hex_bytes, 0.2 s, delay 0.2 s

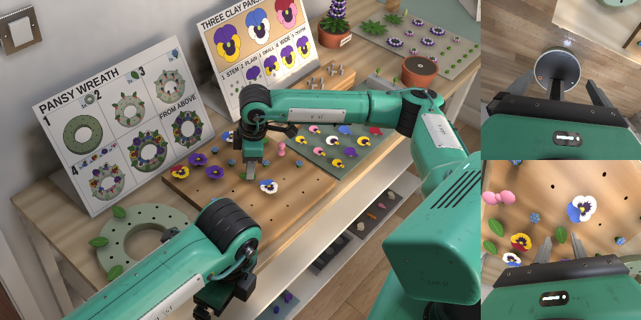R 63 955 893, -1 100 0, 3 0 -100, 40. L 9 787 420, 1 100 -1, 53 0 85, 110. Base. Camera 1019, 3 72 69, 100 -4 0

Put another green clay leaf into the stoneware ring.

8007FF87D800800800A2A800800800800800800000800800800
